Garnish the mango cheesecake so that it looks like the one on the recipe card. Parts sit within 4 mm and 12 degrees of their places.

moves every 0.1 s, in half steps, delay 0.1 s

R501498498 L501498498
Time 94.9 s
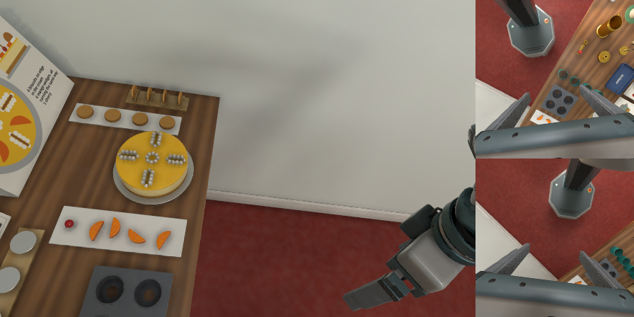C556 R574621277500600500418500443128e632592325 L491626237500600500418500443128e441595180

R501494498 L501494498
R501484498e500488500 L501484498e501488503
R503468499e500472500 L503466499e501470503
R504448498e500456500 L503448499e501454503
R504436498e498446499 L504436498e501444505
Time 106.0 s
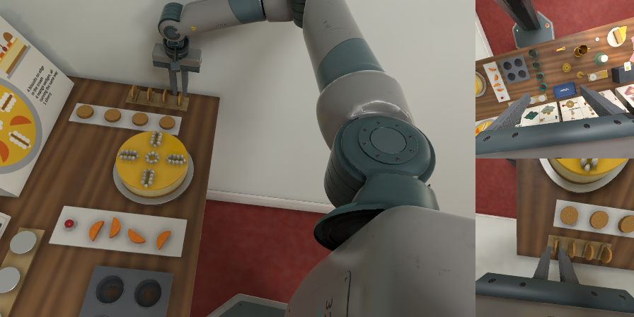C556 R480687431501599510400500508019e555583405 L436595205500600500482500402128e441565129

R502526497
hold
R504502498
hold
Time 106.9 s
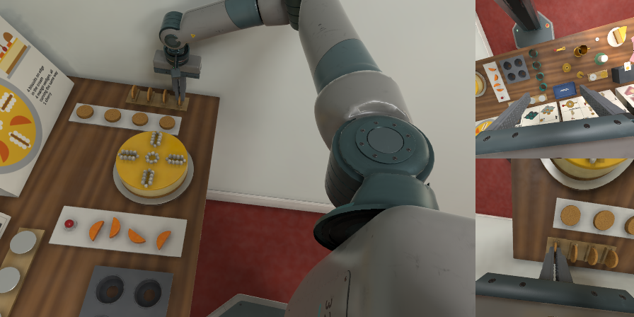C556 R480692431501599510400500508005e553585405 L436595205500600500482500402128e441565129

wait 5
R504498498
hold
hold
hold
hold
R503490499
R503476499
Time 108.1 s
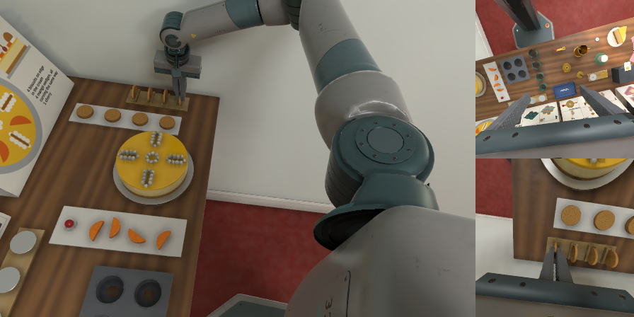C556 R480692431501599510400500508005e553585405 L436595205500600500482500402128e441565129

R500450493
R497424482
R490406457
R484398433500498500500
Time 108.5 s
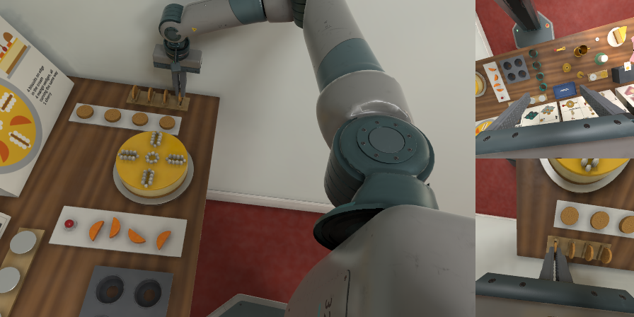C556 R480683429501599510400500508005e557583406 L436595205500600500482500402128e441565129

R479406405500498500500
R474422385500496500500
R471446375
R469470371498496499500
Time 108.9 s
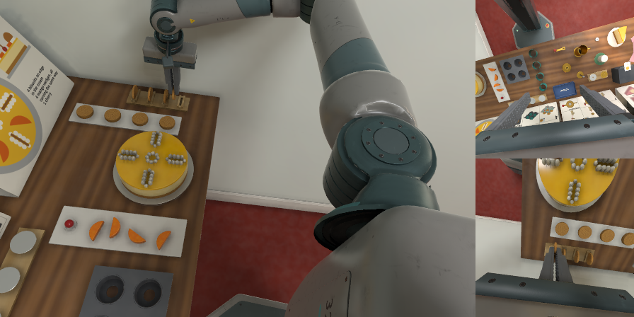C556 R476670414501599511400500507005e558581406 L436595205500600500482500402128e441565129

R465484369e451500501
R465494369498496499500e442498501
R468496375
R473500387500496500500
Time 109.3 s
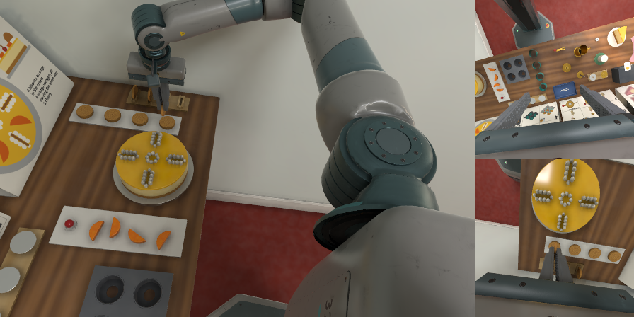C556 R471669394501599511400500505005e551581405 L436595205500600500482500402128e441565129

R481502413
R489508438
R496510463
R500508479
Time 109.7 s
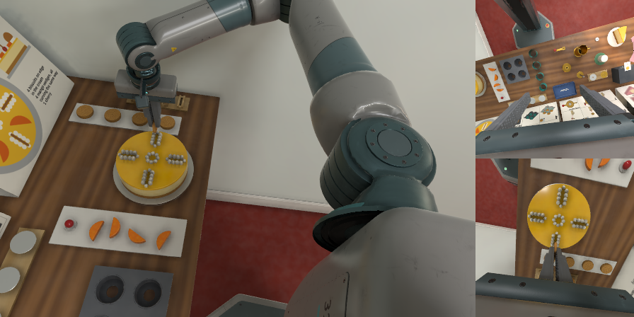C556 R468669383501599511400500504005e546581405 L436595205500600500482500402128e441565129

hold
hold
R502498497
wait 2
R502512497
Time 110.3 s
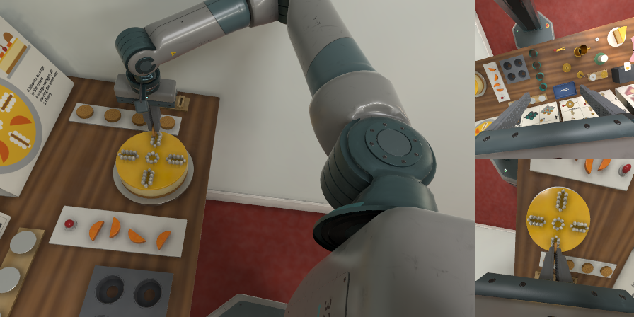C556 R468671382501599510400500504005e544582405 L436595205500600500482500402128e441565129

R504524498
R504532498
R503530499
R503524499
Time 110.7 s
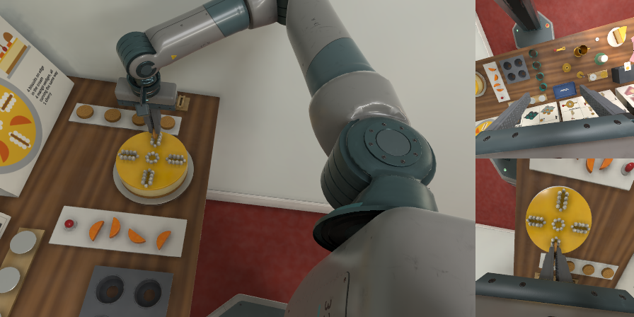C556 R468674382501599510400500504005e544583405 L436595205500600500482500402128e441565129

R504516498
hold
R505504496500500500514
hold
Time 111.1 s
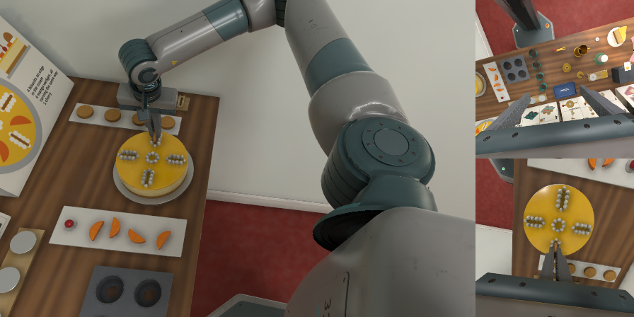C556 R468677382500599510400500504006e543583405 L436595205500600500482500402128e441565129

hold
R501498498
hold
hold
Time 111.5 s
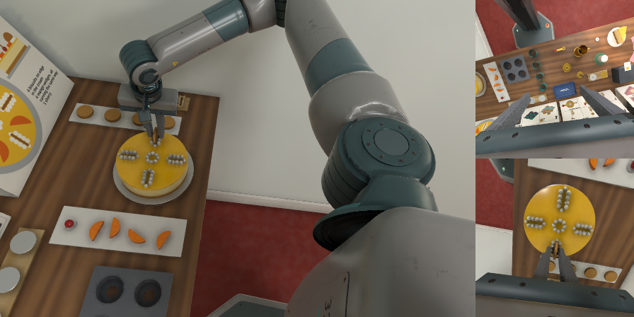C556 R469677382501599510400500504019e543584405 L436595205500600500482500402128e441565129

hold
R501486498
R501474498
R503456499
R504444505
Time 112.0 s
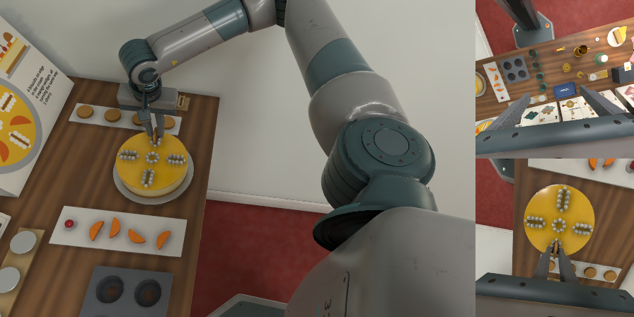C556 R469675382501599510400500504019e544583405 L436595205500600500482500402128e441565129

R503450523
R501468547
R502484580500502500500
R502492608
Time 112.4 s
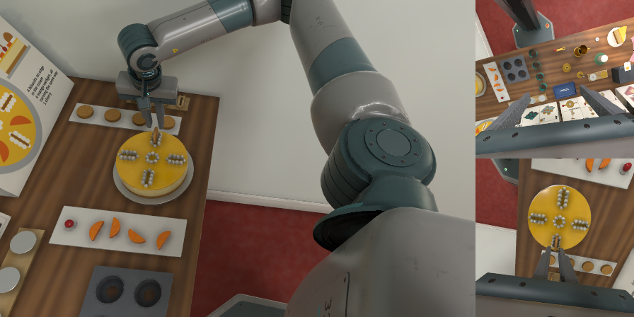C556 R469669384500599510400500504019e546582405 L436595205500600500482500402128e441565129

R501494626500504500500
R501494634
R500496639500504500500e503494502
R499502641502504501500e493494500
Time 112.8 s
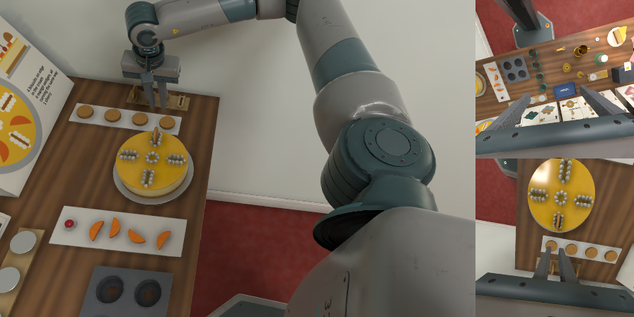C556 R469669402501600510400500505019e550581405 L436595205500600500482500402128e441565129

R501518634502504501500
R502538624502504501500
R505556595
R506566566
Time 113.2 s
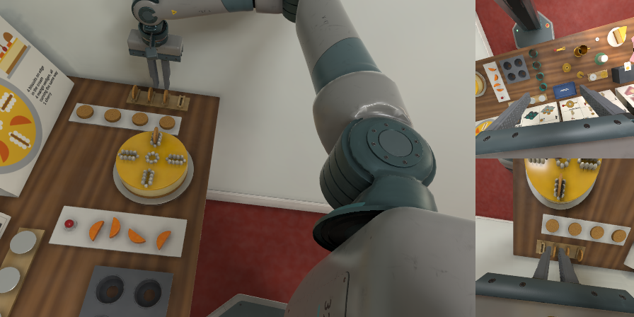C556 R468672425501600509400500508019e548582405 L436595205500600500482500402128e441565129

R505556535
R501540514
hold
R500508500
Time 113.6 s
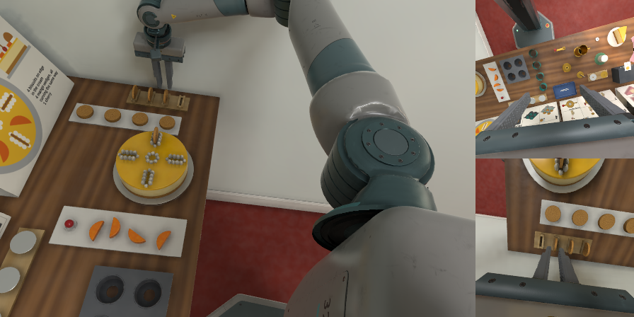C556 R469680432501600509400500508019e546583405 L436595205500600500482500402128e441565129

R501502498
hold
hold
hold
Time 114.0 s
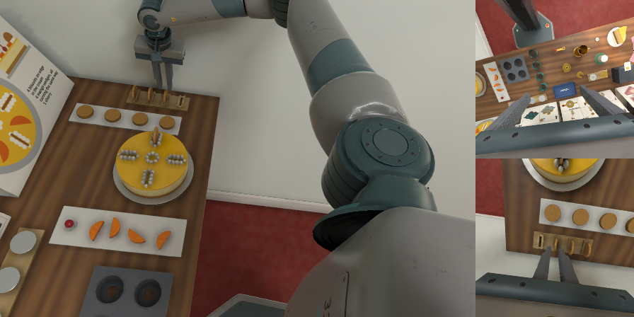C556 R468682432501600510400500508019e545584405 L436595205500600500482500402128e441565129

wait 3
R499496497
hold
hold
R501514498
R502532501502500501500
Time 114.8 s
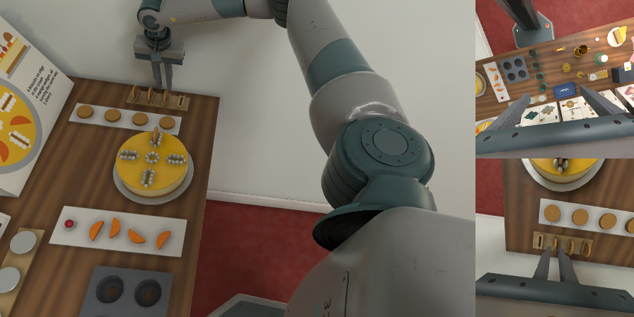C556 R468682432501600510400500508019e545584405 L436595205500600500482500402128e441565129

R502546501
R500550500
R501540498
R501526498
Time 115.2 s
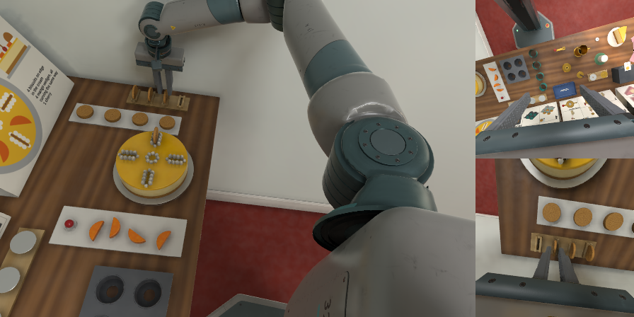C556 R468689432501599510400500508019e542586404 L436595205500600500482500402128e441565129

R502514497
hold
hold
hold
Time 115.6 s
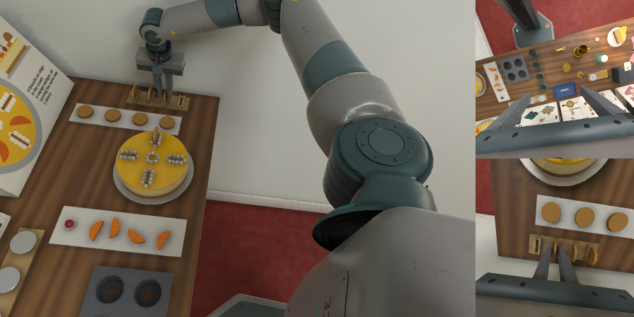C556 R468691432501599510400500508019e542587404 L436595205500600500482500402128e441565129

R501498498500500500487
hold
hold
hold
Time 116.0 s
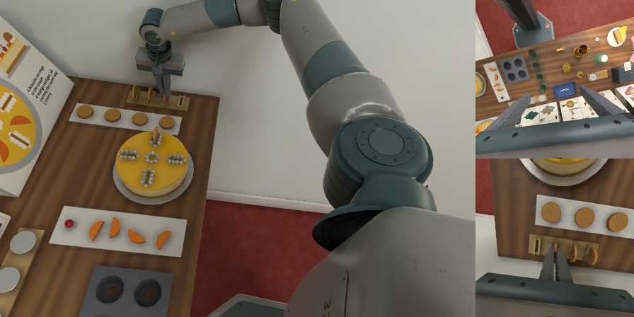C556 R468692432501599510400500508005e542587404 L436595205500600500482500402128e441565129

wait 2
R502488497
R502474497
R500446496
R500418488
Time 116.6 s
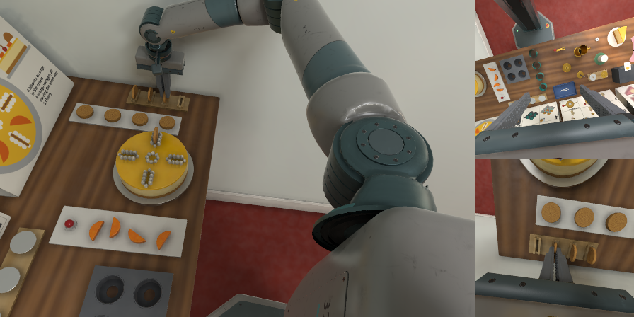C556 R468689432501599510400500508005e543586405 L436595205500600500482500402128e441565129

R500398472
R502388453
R503388430501498498500
R502390413
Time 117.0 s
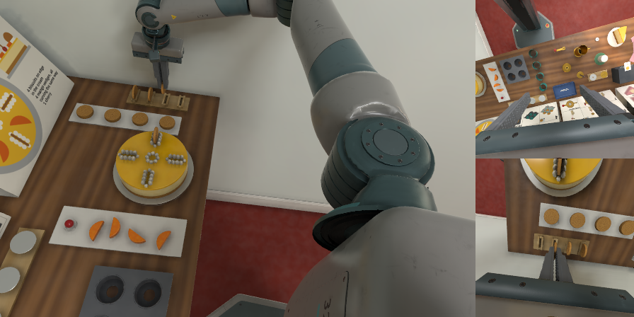C556 R468675428500599511400499508005e547583405 L436595205500600500482500402128e441565129

R501408399
R500428389498498499500
R500456384e495488501
R499478382e488492500
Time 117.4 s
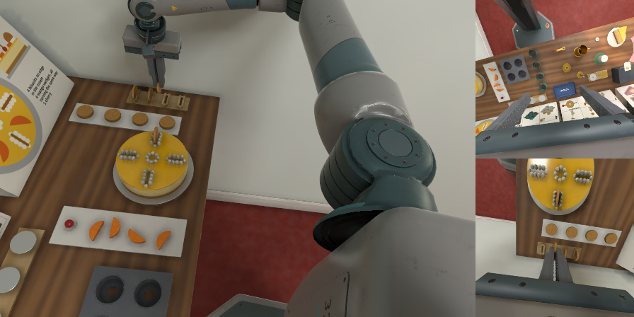C556 R468662413500599511400500507005e551580406 L436595205500600500482500402128e441565129

R499490382e479494500
R502496381498498499500e473498498
R505496380e470498499
R508498378
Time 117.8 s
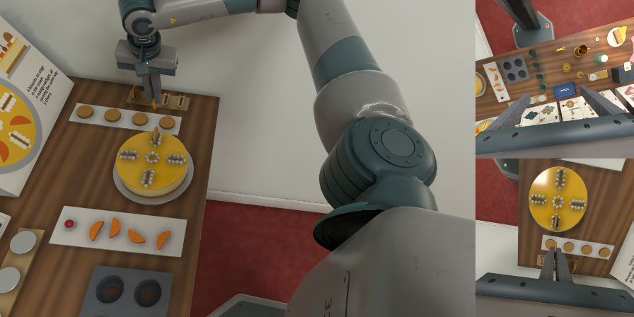C556 R467660393500599511400500506005e549579405 L436595205500600500482500402128e441565129

R508498378
R506498378500498500500
R503496379
R504496382
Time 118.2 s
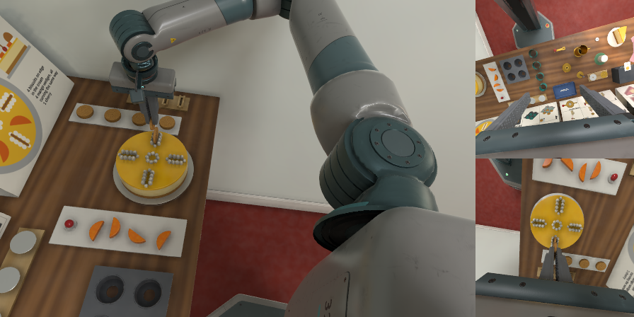C556 R468660377500599511400500505005e545579405 L436595205500600500482500402128e441565129

R504498385498498499500
R506500390498498499500
R504500405e437498489
R500500421
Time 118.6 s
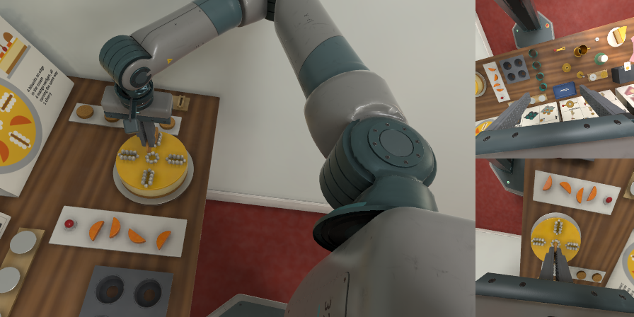C556 R469660359500599511400500504005e536580404 L436595205500600500482500402128e441565129

R498504443
R500508461
R500508477
R500508488499498502500
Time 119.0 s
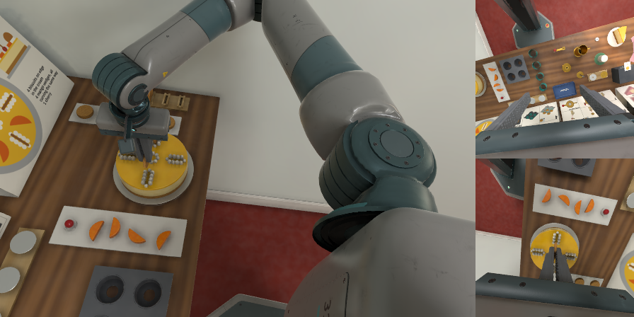C556 R468661351501599511400500504005e528580402 L435595205500600500482500402128e441565129

hold
hold
R500500500500500500500
hold
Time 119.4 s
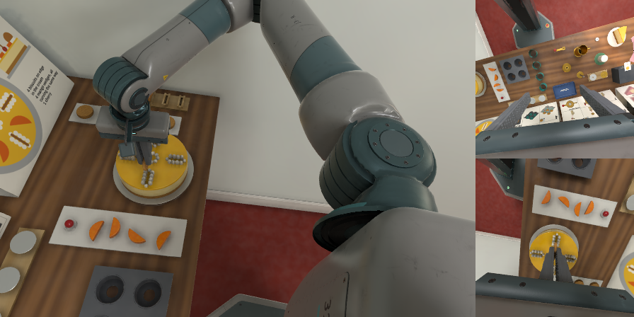C556 R468662350500599510400500503005e527580402 L436595205500600500482500402128e441565129

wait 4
R503498499
hold
hold
R500522500
R498544499
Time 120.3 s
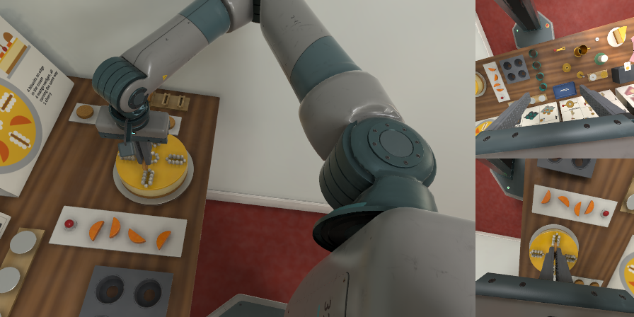C556 R468662350500599510400500504005e527580402 L436595205500600500482500402128e441565129

R498566499
R497570498
R498560499
R498544499
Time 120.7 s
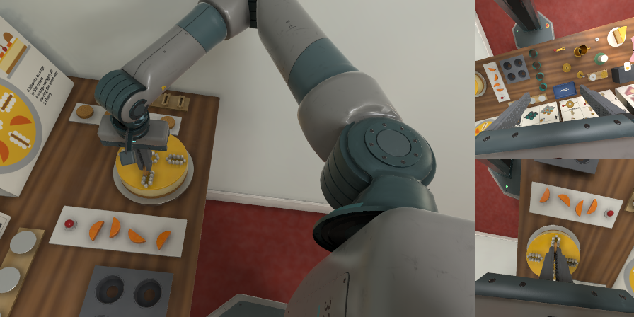C556 R467672350501599510400500504005e525585401 L435595205500600500482500402128e441565129

R501528498
R502518497
R502510497
R501506498500500500514
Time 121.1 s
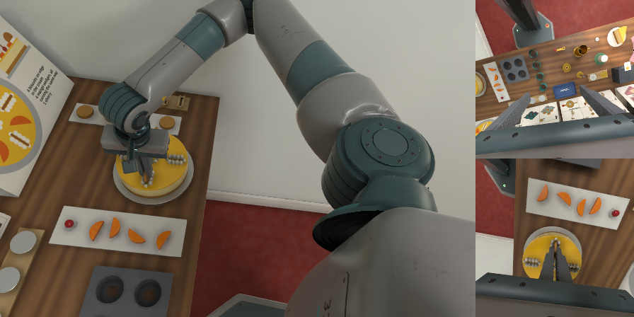C556 R467676350500599510400500504005e525586401 L436595205500600500482500402128e441565129

hold
hold
hold
hold
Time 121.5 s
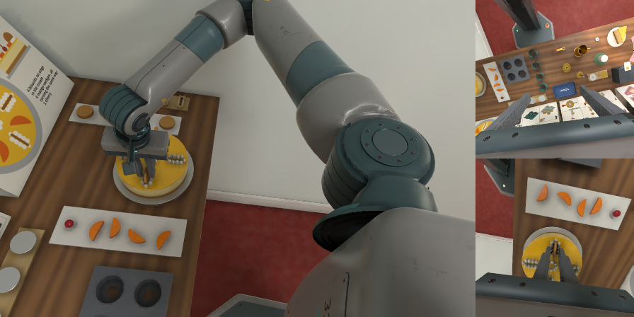C556 R467677350501599510400500504019e525587401 L436595205500600500482500402128e441565129

hold
R503488499
R503476499
R502458501
R503444506
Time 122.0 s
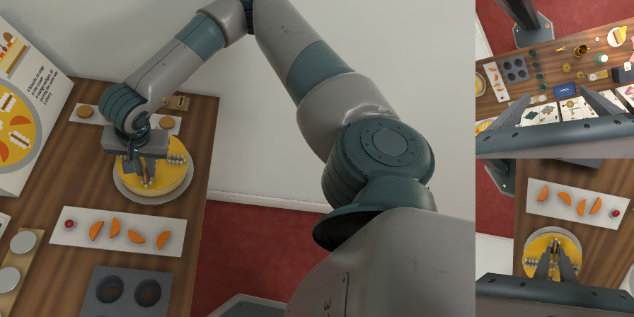C556 R467675350500599510400500504019e525586401 L436595205500600500482500402128e441565129

R501450522502500501500e517472507
R499464541
R494482570503502499500
R486490596504502500500
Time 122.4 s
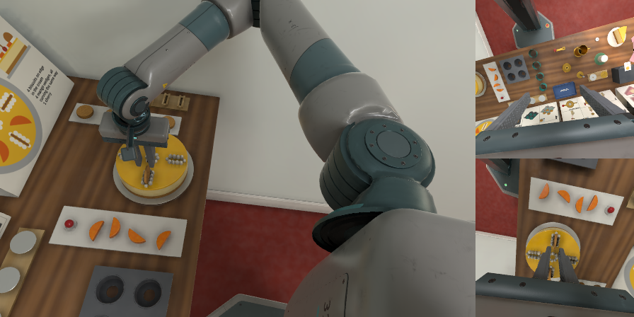C556 R467669355500599511400500504019e529582402 L436595205500600500482500402128e441566129

R481494621
R478492638504502500500
R480492650505502499500
R480492657
